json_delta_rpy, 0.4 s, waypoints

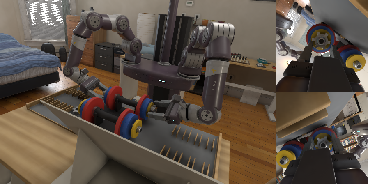R 383 -144 64, -11 90 -42, -97 -1 24, 58. L 398 135 96, -14 -94 -32, 91 0 -41, 57. Base. Camera 979 330 455, -81 -39 -43, -47 88 9

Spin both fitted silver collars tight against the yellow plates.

{"right": {"position": {"x": 3.0, "y": 1.9, "z": 37.7}, "rotation": {"roll": -0.1, "pitch": -0.1, "yaw": -0.1}, "grip": 0.60}, "left": {"position": {"x": -21.7, "y": 0.0, "z": -30.4}, "rotation": {"roll": -0.4, "pitch": -0.9, "yaw": 0.2}}, "base": {"forward": -0.2, "left": 0.6, "turn_left": 0.0}}
